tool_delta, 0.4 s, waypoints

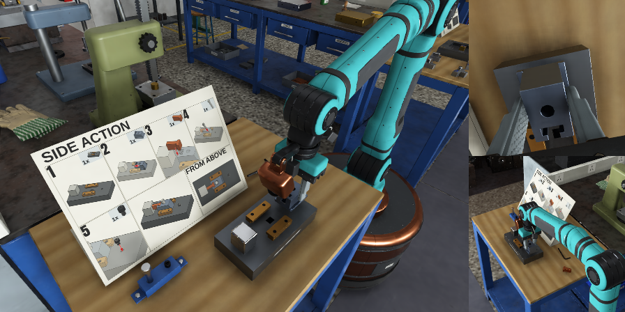R 156 514 498, 0 100 0, 71 0 -70, 40. Base. Camera 603, 2 64 77, 100 -3 0

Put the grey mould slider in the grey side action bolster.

R498500516501499501488 B500500500
